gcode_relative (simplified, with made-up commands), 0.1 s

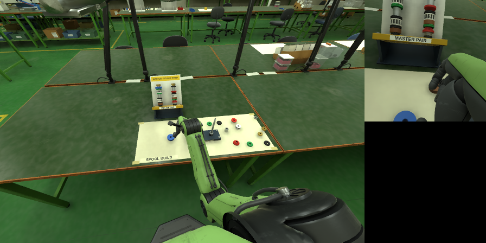R 577 -131 79, 21 38 -90, 87 -49 0, 31, tips 16 15 107, 16 79 107, 7 43 74, -10 40 66. Base. Head -18 48. Camera 125 -25 663, 64 -21 -74, -31 -95 0

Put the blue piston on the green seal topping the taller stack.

G91 G1 X0.8 Y5.3 Z-14.4 A0.2 B0.0 C0.6 S30.7
